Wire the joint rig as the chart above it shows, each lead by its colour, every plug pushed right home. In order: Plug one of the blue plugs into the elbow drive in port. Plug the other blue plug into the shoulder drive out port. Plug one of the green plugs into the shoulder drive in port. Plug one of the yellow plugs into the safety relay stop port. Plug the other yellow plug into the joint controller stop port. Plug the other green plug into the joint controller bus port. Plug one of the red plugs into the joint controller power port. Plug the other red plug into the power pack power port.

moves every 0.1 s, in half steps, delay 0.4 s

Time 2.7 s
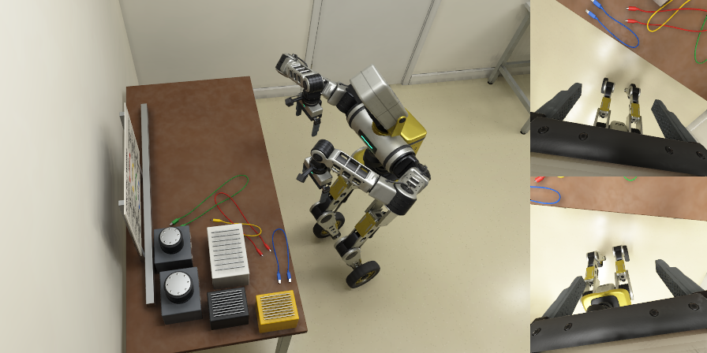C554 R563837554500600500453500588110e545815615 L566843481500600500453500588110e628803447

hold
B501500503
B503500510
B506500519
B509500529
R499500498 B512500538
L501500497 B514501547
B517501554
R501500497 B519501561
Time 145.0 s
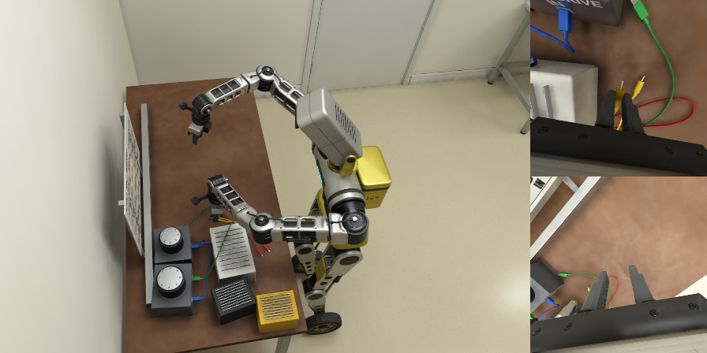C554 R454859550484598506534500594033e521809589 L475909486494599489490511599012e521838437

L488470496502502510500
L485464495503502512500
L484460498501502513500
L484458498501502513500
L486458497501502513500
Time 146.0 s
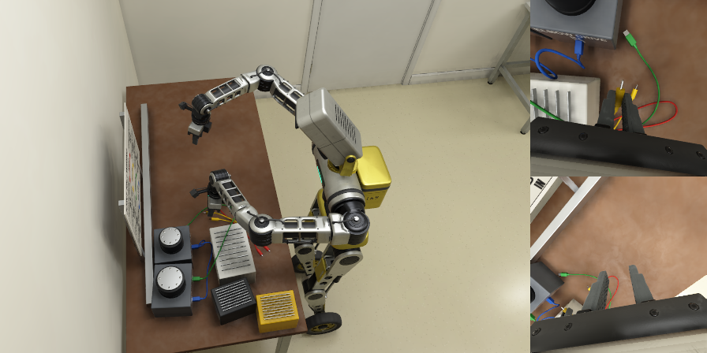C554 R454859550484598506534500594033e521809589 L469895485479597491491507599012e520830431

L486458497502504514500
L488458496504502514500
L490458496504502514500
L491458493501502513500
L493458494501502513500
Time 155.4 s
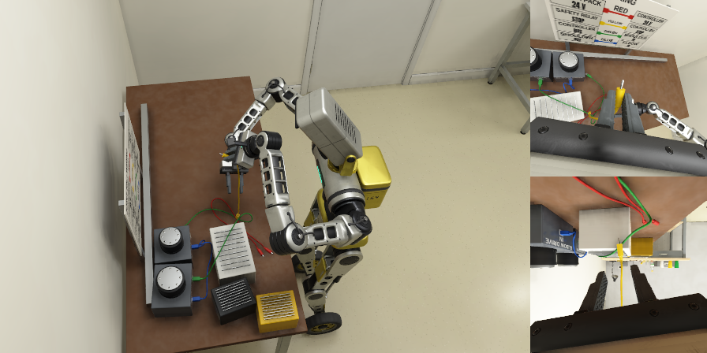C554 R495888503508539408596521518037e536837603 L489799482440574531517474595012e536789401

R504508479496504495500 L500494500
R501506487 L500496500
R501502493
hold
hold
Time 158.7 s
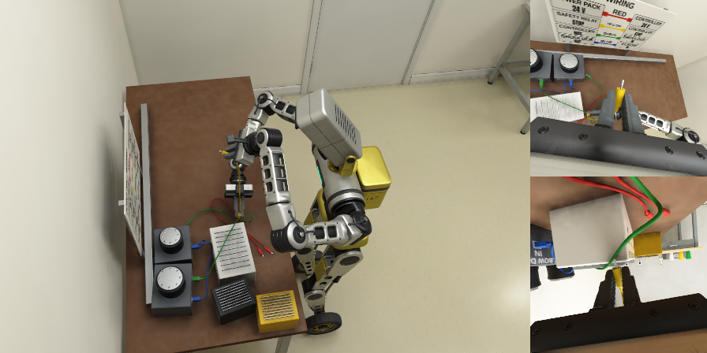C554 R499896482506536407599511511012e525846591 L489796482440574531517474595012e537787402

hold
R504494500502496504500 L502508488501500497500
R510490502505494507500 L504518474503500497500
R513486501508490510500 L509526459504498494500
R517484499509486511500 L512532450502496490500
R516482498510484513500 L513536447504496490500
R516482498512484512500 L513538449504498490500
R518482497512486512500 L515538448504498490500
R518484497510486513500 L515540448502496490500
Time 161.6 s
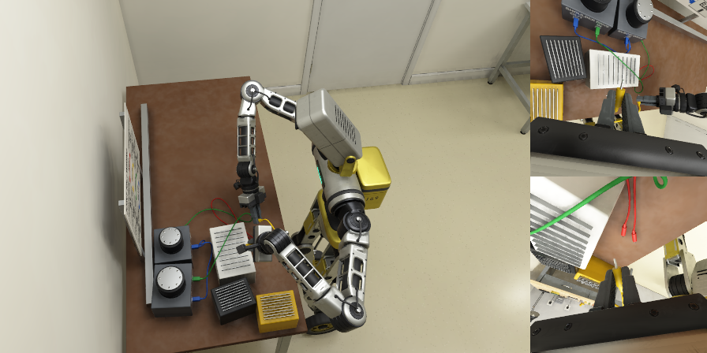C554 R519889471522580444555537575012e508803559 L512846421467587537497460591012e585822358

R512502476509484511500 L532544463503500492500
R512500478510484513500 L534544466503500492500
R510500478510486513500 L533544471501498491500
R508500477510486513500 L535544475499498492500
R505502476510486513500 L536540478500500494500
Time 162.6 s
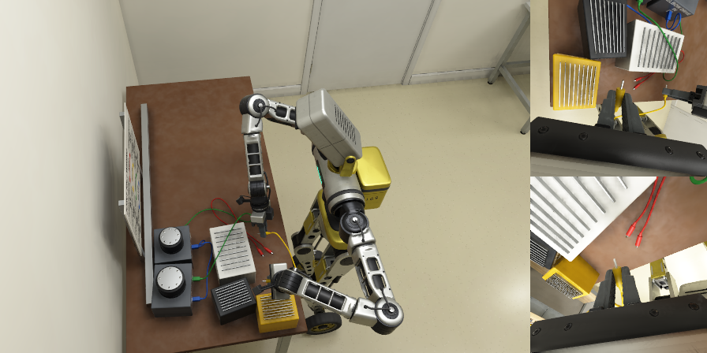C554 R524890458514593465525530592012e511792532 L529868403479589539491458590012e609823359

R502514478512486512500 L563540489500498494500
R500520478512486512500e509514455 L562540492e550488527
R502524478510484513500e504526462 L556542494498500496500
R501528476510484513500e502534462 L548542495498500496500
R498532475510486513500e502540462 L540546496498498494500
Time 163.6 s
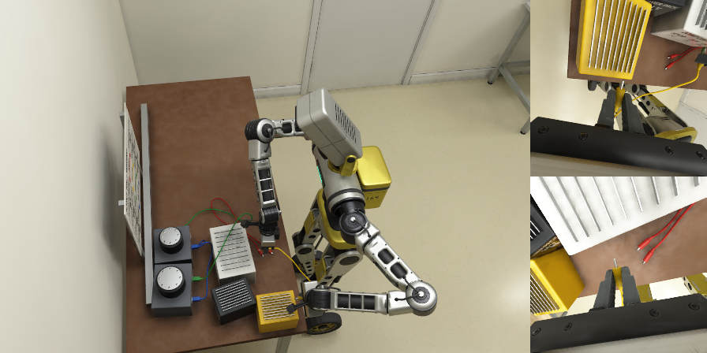C554 R525899446497599487492513599012e516798507 L558891397484592537485461591012e634816370

R498522486506492508500e499540487 L504540505490500498500
R499514492504496505500e498534494 L504528505
R498506496 L501514502497500499500
L501502502
hold
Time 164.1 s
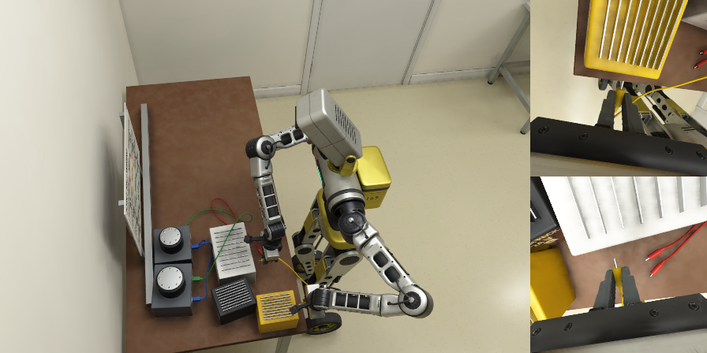C554 R525907440487599495479502598012e517811499 L563906398488596527484471594012e628816366

hold
R500506500500498500500e496512502 L499504498
R497512499 L497510497498500501500
R495518498e496524502 L495514498
R495522498e495528504 L495518498496500500500
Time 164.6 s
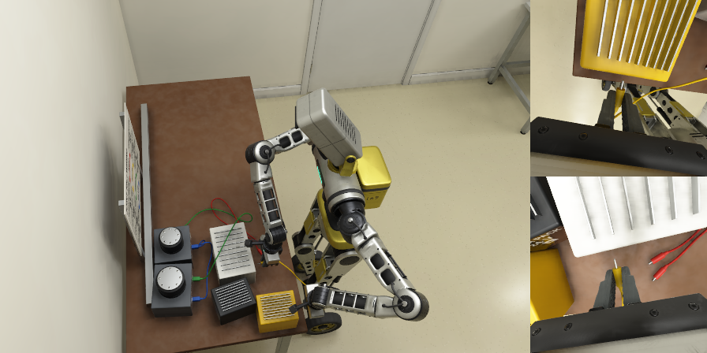C554 R524909439485599496477500597012e517815499 L563910399489596524484474595012e626817365

R495522498e495530504 L495520498
R495522498e496530502 L495518498496500500500
R496520500e495528504 L495516498
R496516500 L495514498497500499500
R497512499e498520505 L497510499497500499500
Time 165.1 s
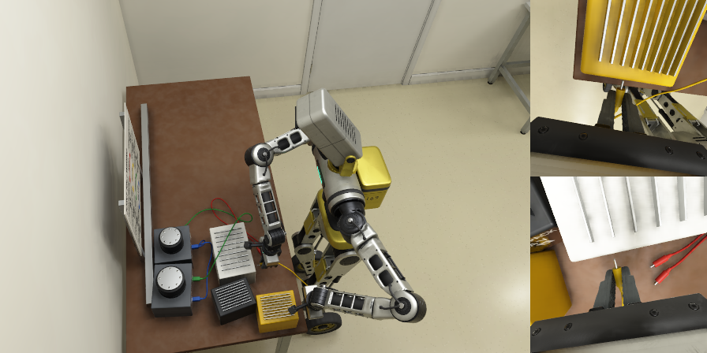C554 R524913438485599496476500597012e516820499 L562913398489597523484476596012e624819364

R499510498 L498506501
Re498514505
hold
hold
hold
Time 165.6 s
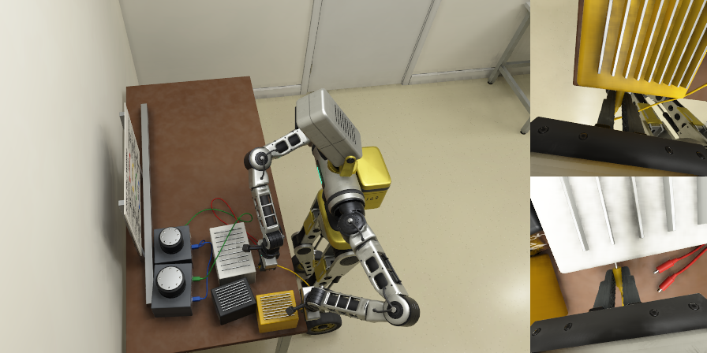C554 R522918438485599496476500597012e515827500 L561917398489597520484479596012e619820362

L497500497
L492502497
hold
L496500500
hold
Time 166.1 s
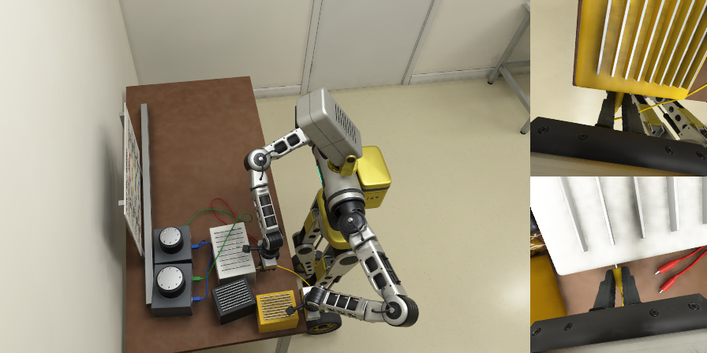C554 R522919438485599496476500597012e515829501 L561918398489597520484479596012e618820362

hold
hold
L493500499
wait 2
L491502499
L492500497
hold
L493498499
L491498499
L491500499
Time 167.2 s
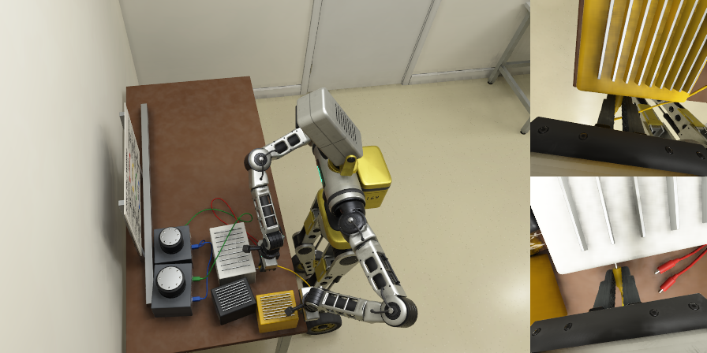C554 R523919438485599496476500597012e515829501 L560918398490598520484479596012e618821361

L492500501
hold
L492502501
hold
L492504501
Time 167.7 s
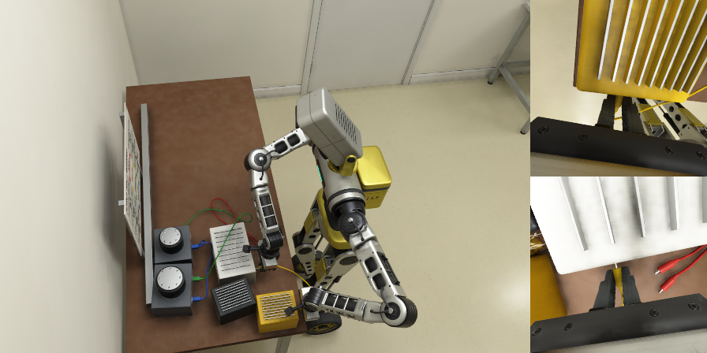C554 R523919438485599496476500597012e515829501 L560918398491598520483479596012e617821361

L491504499
L492504497
hold
L494502496
L493502494
L495500493
L494498492
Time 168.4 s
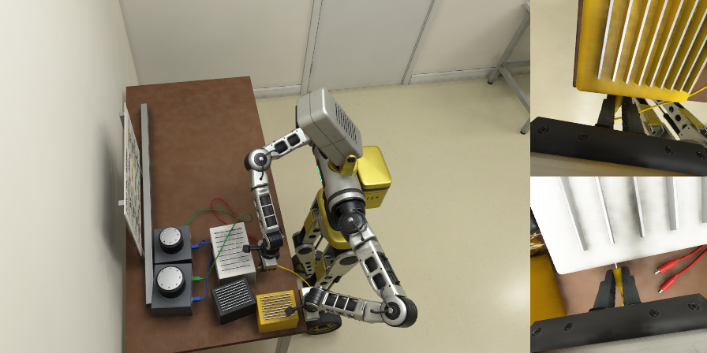C554 R522919438485599496476500597012e515829501 L560918398490597520484479596012e617821361

L492496492
L491496495
L492494497
hold
L491494499
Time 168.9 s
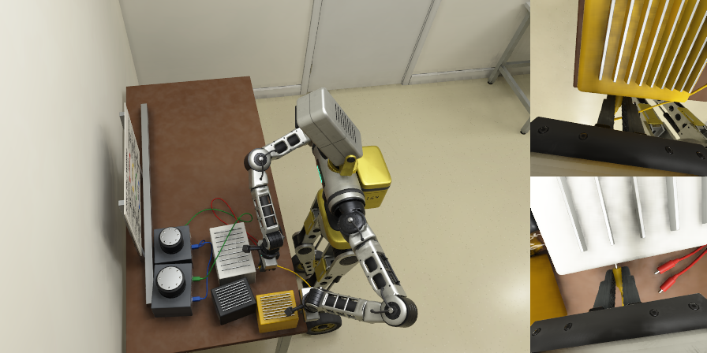C554 R522919438485599496476500597012e515829501 L561918397491597520484478596012e618821361

L490494502
L489496505
L490496506
L489496509
L489500509
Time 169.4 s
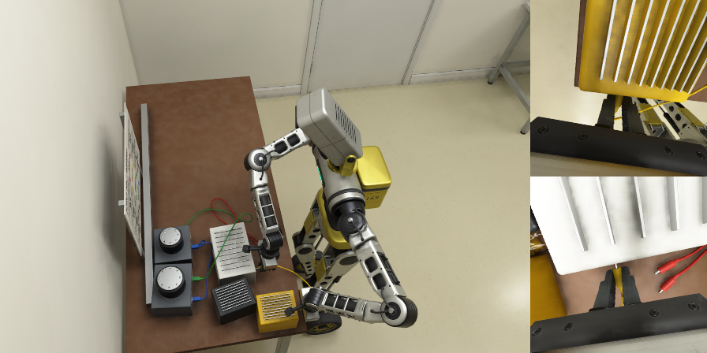C554 R522919438485599496476500597012e515829501 L561917397491598520483479596012e618821361

L488502507
L490504506
L491504504
L490506502
L491506499
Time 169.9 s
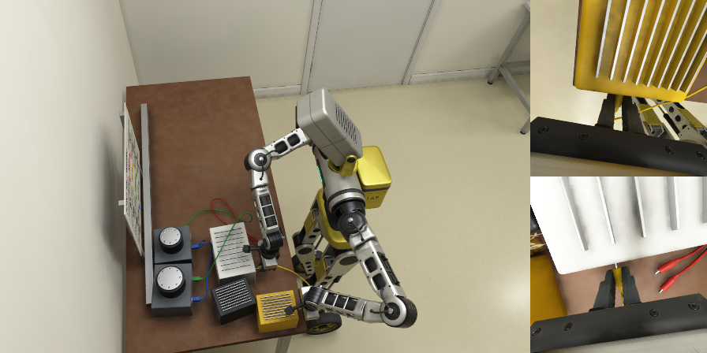C554 R523919438485599496476500597012e515829501 L560917398491598519483480596012e617821361

L492506497
L493506494
L494508492
L494506490
L495502489
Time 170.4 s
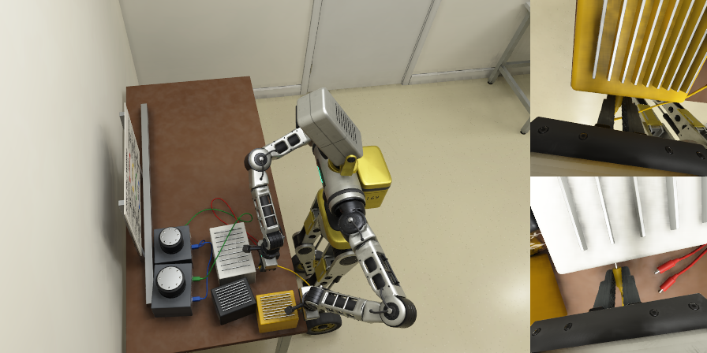C554 R523919438485599496476500597012e515829501 L560918398490598520484479596012e617821361

L495500487
L495498487
L494496490
L494494492
L492492492
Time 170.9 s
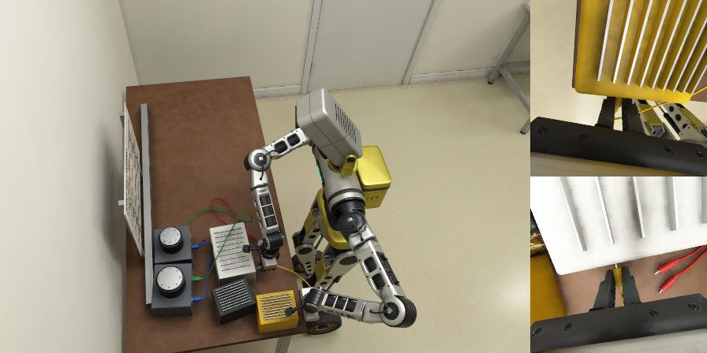C554 R522919438485599496476500597012e515829501 L560919398490597520484478596012e617821361

L491492495
L491494499
L491492499
L490492502
L489492505
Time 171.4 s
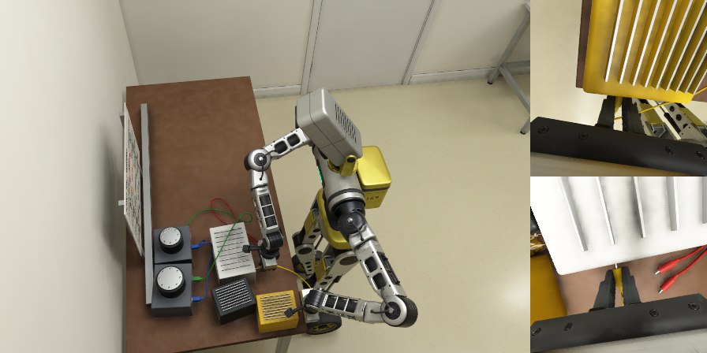C554 R522919438485599496476500597012e515829501 L561918396491598520484479596012e618820361

L489492505
L488492507
L489492509
L489494509
hold
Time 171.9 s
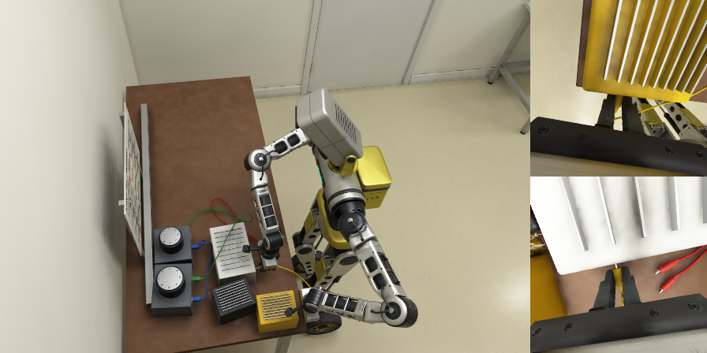C554 R522919438485599496476500597012e515829501 L561917397491598519483480596012e618820361

L496500500
L496500500498500501500
L493500499
L491500499
L490500498
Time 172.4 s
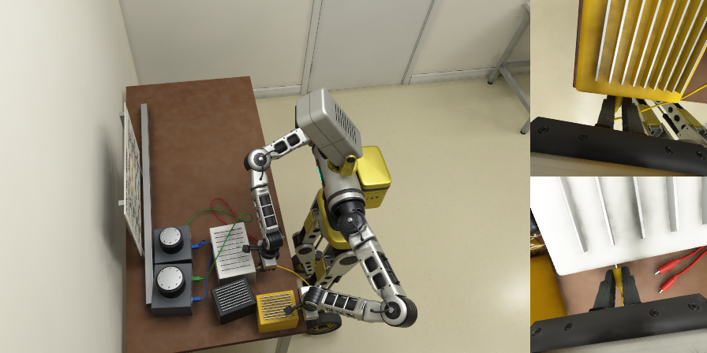C554 R522919438485599496476500597012e515829501 L559916398490598519484479596012e617820361

L493500499
L490500498
L490500498
L490500498
L488500498
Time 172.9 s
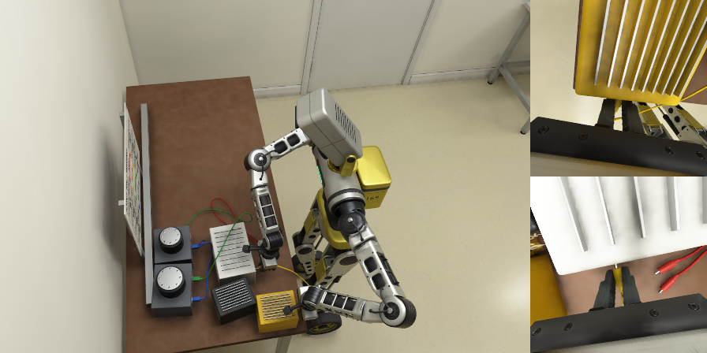C554 R522919438485599496476500597012e515829501 L559916398490598519483480597012e617821361

L488498496
L488498496
L486500497
L486500497499500503500
L486498497501500502500
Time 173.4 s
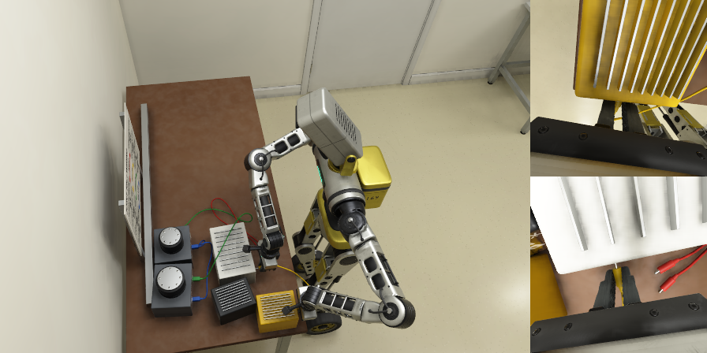C554 R523919438485599496476500597012e515829501 L558916397491598519483480597012e616821361

hold
hold
L486498497499500503500
L498500501500500500500
hold
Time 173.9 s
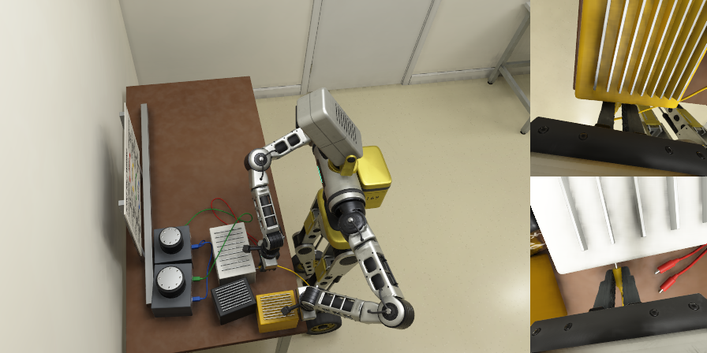C554 R523919438485599496476500597012e515829501 L558916397493598520483479596012e615821361

hold
hold
hold
hold
L496500500
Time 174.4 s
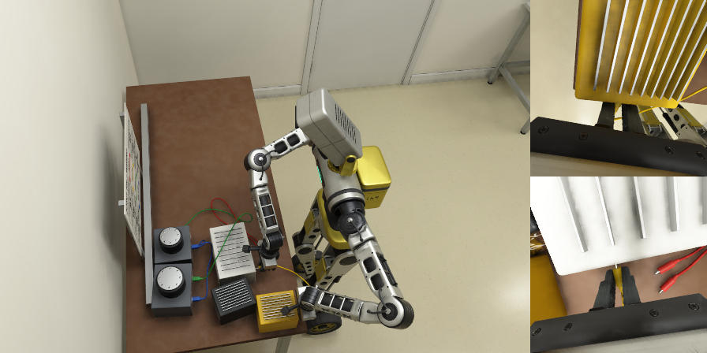C554 R522919438485599496476500597012e515829501 L558916397493598519483480596012e615821361

L493500499
L491500499
L488500498
L487500499
L484502498
hold
L484502498
hold
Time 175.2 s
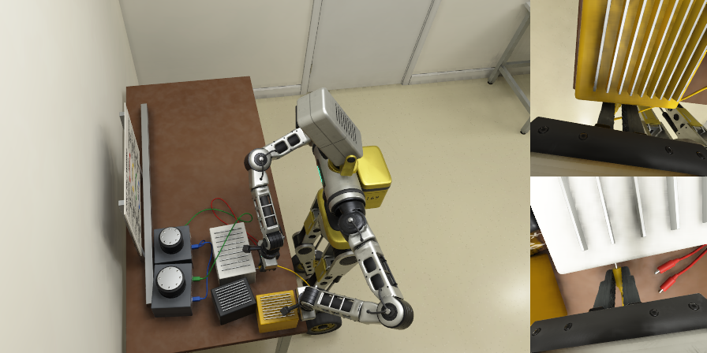C554 R523919438485599496476500597012e515829501 L558916397494598520483480596012e615822360

hold
hold
L491500499
L494500500
L497500499
L500498500
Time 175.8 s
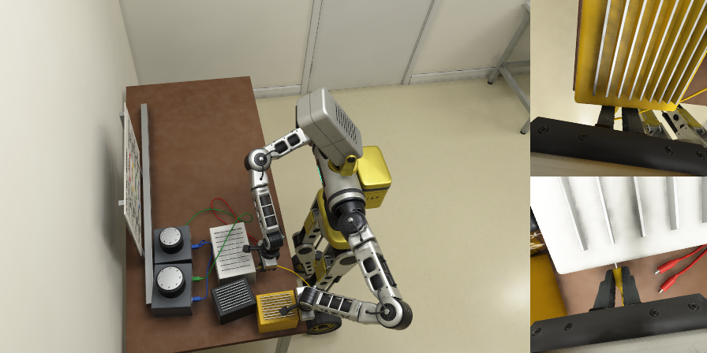C554 R523919438485599496476500597012e515829501 L557916397494598520483480596012e614822360

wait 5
L503500501
L505500502
hold
hold
hold
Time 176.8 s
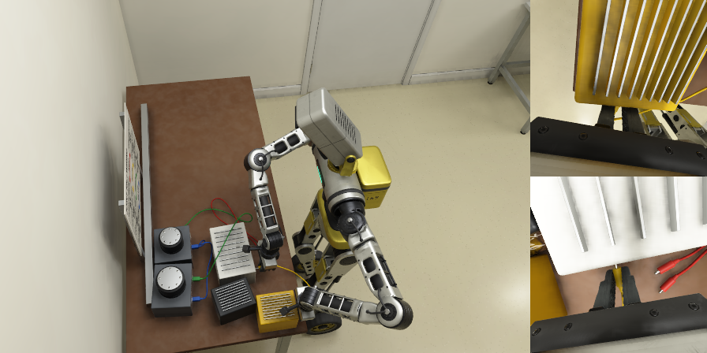C554 R522919438485599496476500597012e515829501 L557916397493598519483480596012e615822360

hold
hold
L503500501501500497515
L503500501501500497514
L500500500
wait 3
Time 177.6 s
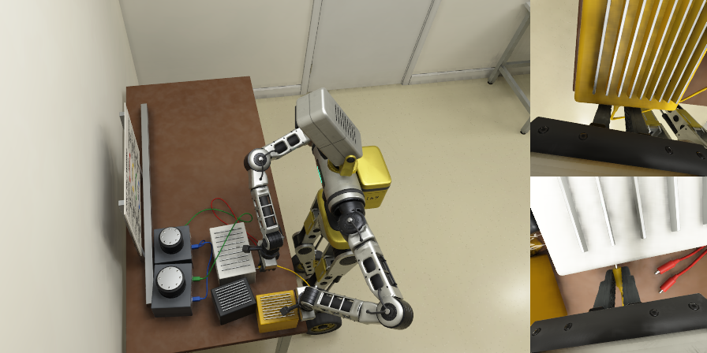C554 R522919438485599496476500597012e515829501 L557916397493598520483479596027e615822361

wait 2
R500498500
R499494503e496504506
R497494503
R494498500e495514509
R490498498
R490498498e497516508
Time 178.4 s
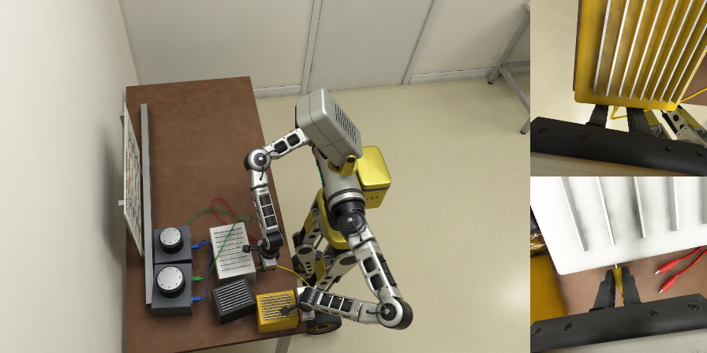C554 R522918438485599496476500597012e515829501 L557916397493598520483479596026e615822360

R490498498
R491502499e499518507
R491502499
hold
R494502502
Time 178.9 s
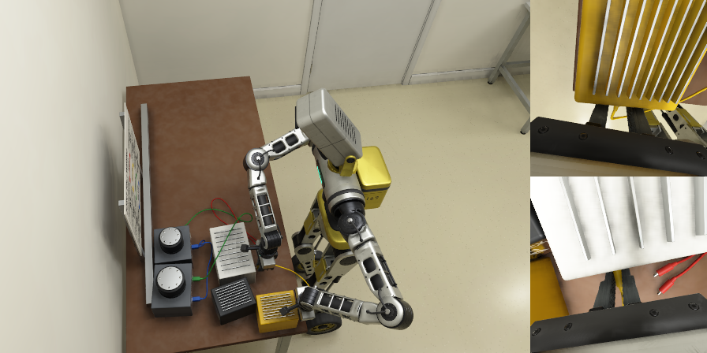C554 R521917438485599496476500597012e514832503 L557916397493598520483479596026e615822361

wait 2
R494502500
R493502499e500512504
R490502498
R488502498e500516504
R490502498
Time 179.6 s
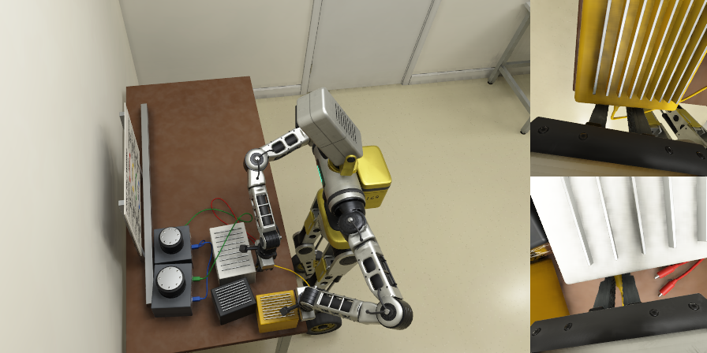C554 R520917437485599496476501597012e513834504 L557916397493598520483479596026e614821360

R488502496
R488502496
R486502497
hold
hold
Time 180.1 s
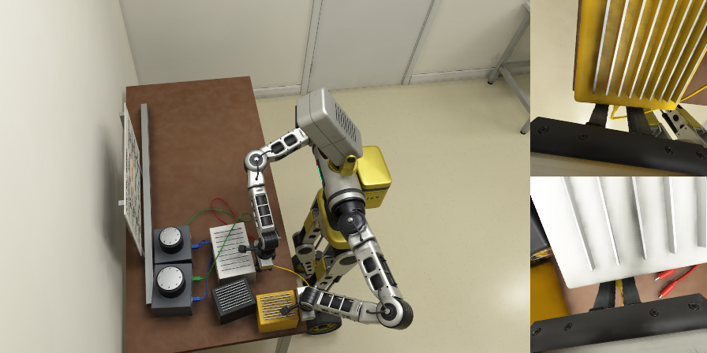C554 R519917437486599496476500597012e513837505 L557916397493598520483479596026e615822360

hold
R484502498
R482500499
R482500499
R484500498
R485500500
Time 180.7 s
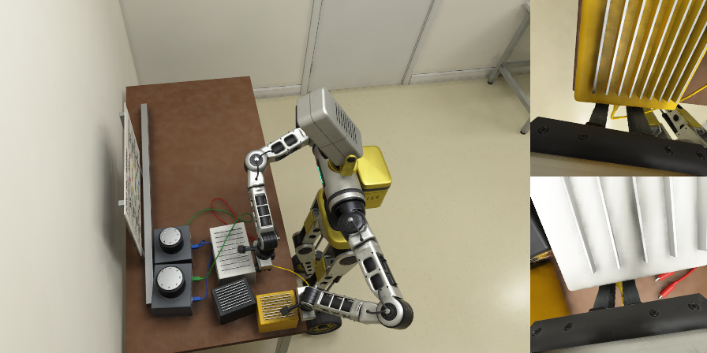C554 R518917437486599497476500597012e514837505 L557916397493598520483479596026e615822360

R485500500
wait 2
R489500500
R494502502
R499502503
R502500504
hold
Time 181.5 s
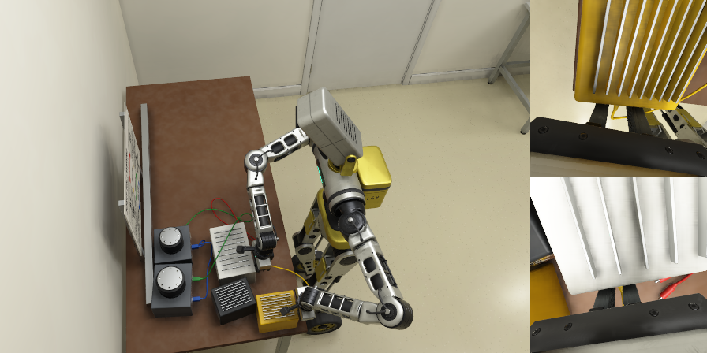C554 R517917437486599496476500597012e513837505 L557916397493598520483479596026e615822360

R503500503
hold
hold
hold
R502500504502500499514
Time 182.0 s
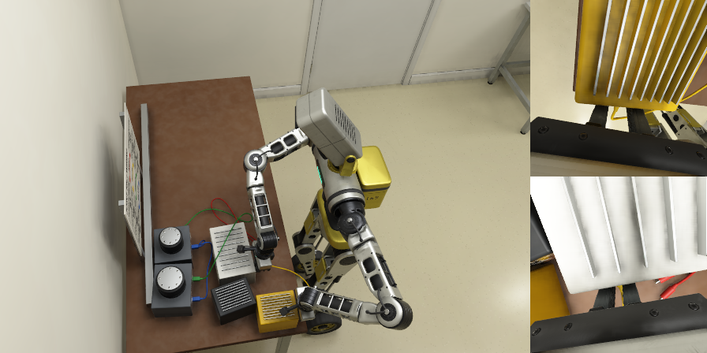C554 R517917437485599496476501597012e513837505 L557916397493598520483479596026e614822360

R500500504
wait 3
R504486500 L504490498503500501500
R507468501 L506478498505500502500
R510452502 L507464495509500505500
R510442502500502500500 L507454495510500504500
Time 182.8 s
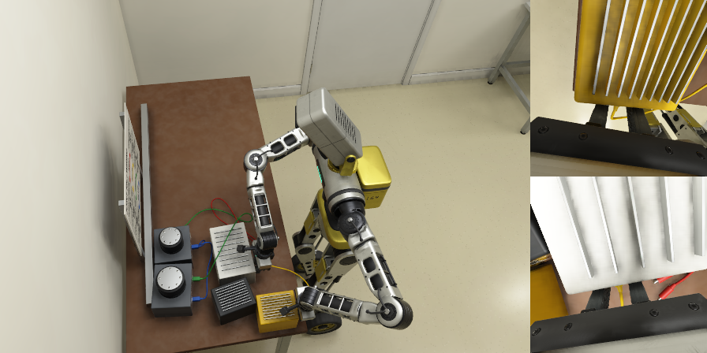C554 R517918437485599496476500597026e513837505 L557916397493598520483479596026e614822360

R503438507500508500500 L505450496512500504500
R496440512499518498500 L499450498512498504500e538492519
R489442526499524498500 L489446500510496502500
R483444537502526499500 L482444503509494501500
R477448544502528499500 L478454505507492501500
